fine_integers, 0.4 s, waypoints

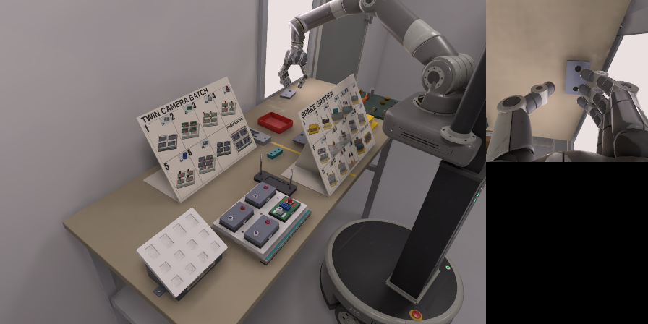R 764 -125 76, 0 0 -100, 95 32 0, 45, tips 0 -35 176, 30 32 178, 0 33 178, -30 33 178. Base. Camera -235 1160 739, 59 -55 -59, -68 -73 0
76376,-12489,7615,18304,25498,-9,4455,0,-3523,17558,3034,3223,17831,0,3263,17783,-3034,3257,17785,0,0,0

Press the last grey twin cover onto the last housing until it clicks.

77687,-12513,4528,18304,25504,-17,963,0,-1681,17559,3034,1296,17777,0,1271,17790,-3034,1316,17795,1,0,4
